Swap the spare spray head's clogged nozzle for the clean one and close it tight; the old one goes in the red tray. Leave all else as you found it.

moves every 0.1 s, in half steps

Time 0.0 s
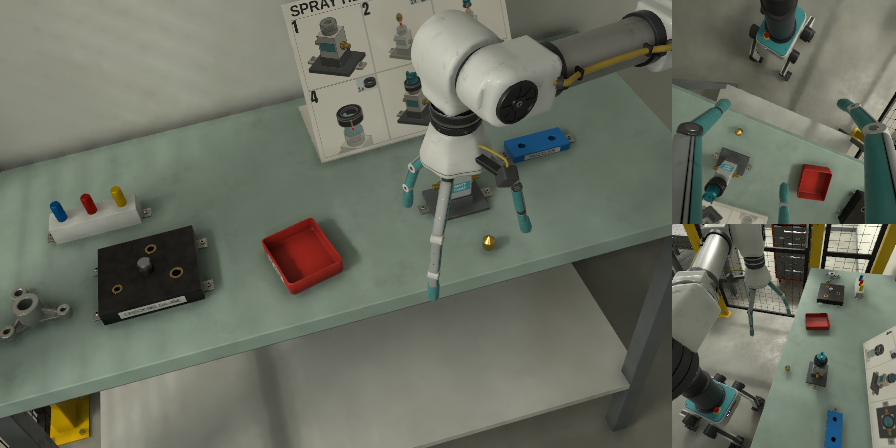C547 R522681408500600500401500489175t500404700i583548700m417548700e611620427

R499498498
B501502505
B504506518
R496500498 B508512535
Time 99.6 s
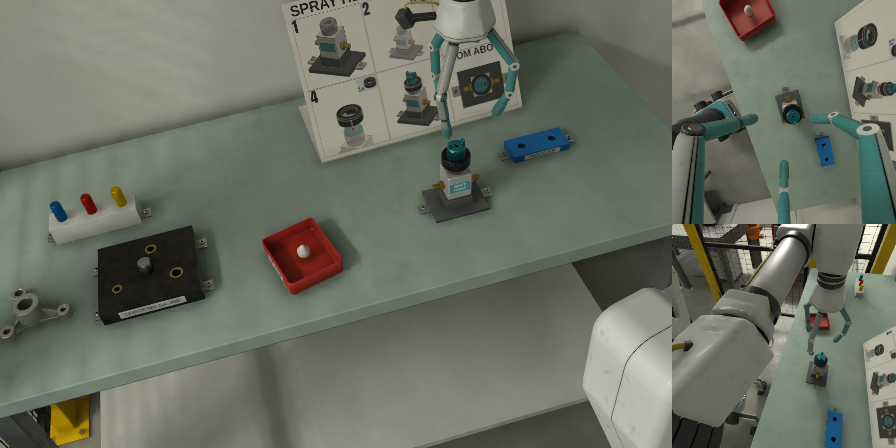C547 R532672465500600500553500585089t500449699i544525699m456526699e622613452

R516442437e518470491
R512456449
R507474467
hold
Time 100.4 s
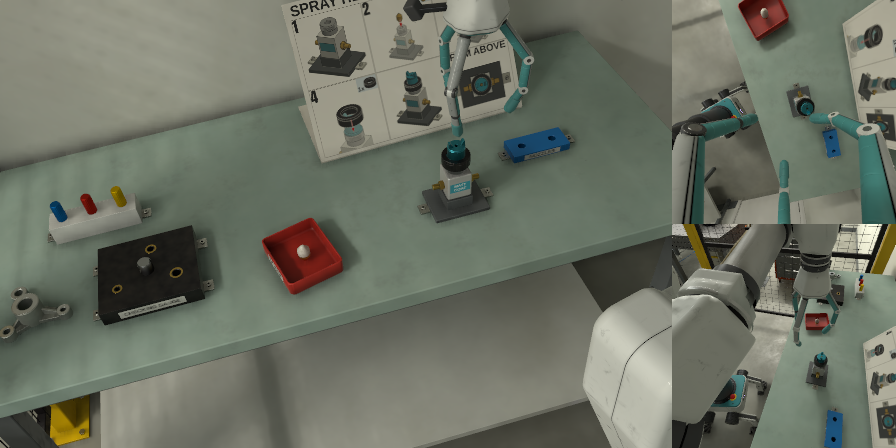C547 R534665457500600499553501585089t500449699i544525699m456526699e624608451

hold
hold
hold
hold
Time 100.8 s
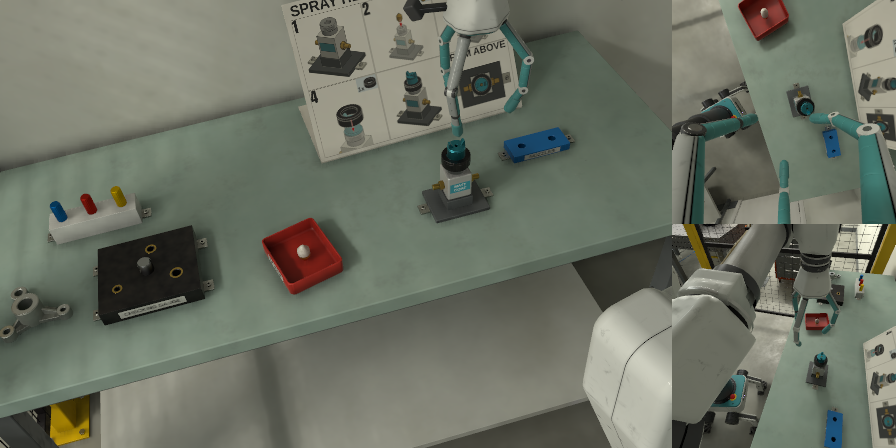C547 R534665457500600499553501585089t500449699i544525699m456526699e624608451

done
